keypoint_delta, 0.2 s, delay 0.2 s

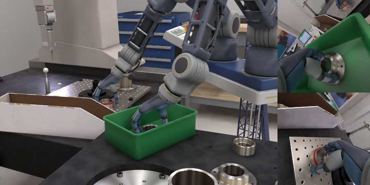R -135 430 1171, 0 100 0, -99 0 -15, 61, tips 13 1 105, 18 76 106, 3 75 105, -10 75 102. L 31 386 814, 0 100 0, 97 0 -24, 66, tips 14 0 104, 18 -79 105, 3 -79 105, -10 -73 102. Camera 481, 0 32 95, 100 1 0

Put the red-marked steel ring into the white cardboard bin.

R500500500494499499507499501t500504500i500494500m500498500r500492500 L500482501514500496486499503t499509500i500491500m500492500r500485500
